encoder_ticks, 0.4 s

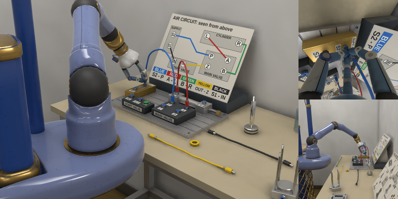R joints -71 59 -18 66 -23 51 89, 484 481 80, 54 -15 -83, 81 -19 56, 5, tips 0 -8 144, 12 3 145, -11 3 146. Torso joints 580. Base. Camera -334 -1049 731, 44 80 -40, 87 -49 0
1245,2724,1839,2795,1791,2626,3062,5,0,-8,144,12,3,145,-11,3,146,580,0,0,2048

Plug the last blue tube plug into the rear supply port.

1246,2730,1839,2795,1792,2620,3064,6,0,-3,142,-14,-3,129,16,-4,128,580,0,0,2048
